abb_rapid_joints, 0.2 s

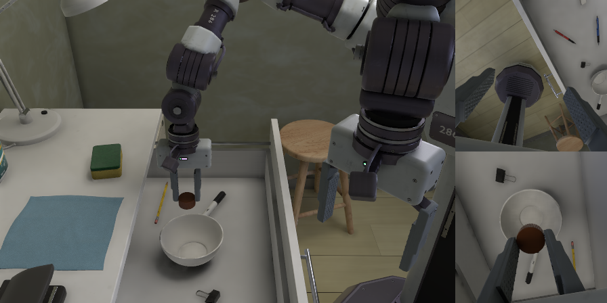R joints -46 126 11 102 -38 16 84, 460 -444 178, 10 10 -99, 71 -71 0, 36. L joints 130 -4 -115 66 -84 47 154, 534 -2 436, 0 0 -100, 0 -100 0, 104. Torso joints 607. Camera 933 163 830, -58 -59 -57, -71 70 0
T_ROB_R: MoveAbsJ [-46.1,125.7,11.2,102.3,-37.6,16.5,84.3], vmax, fine, tool0;
T_ROB_R: g_MoveTo 36.3;
T_ROB_L: MoveAbsJ [130.1,-3.9,-114.8,66.3,-83.8,47.0,153.7], vmax, fine, tool0;
T_ROB_L: g_MoveTo 104.0;
Set_torso [606.8];

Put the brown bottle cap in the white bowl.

T_ROB_R: MoveAbsJ [-54.7,125.1,13.1,101.0,-32.8,12.1,84.3], vmax, fine, tool0;
T_ROB_R: g_MoveTo 0.3;
T_ROB_L: MoveAbsJ [130.1,-3.8,-114.7,66.4,-83.8,47.0,153.8], vmax, fine, tool0;
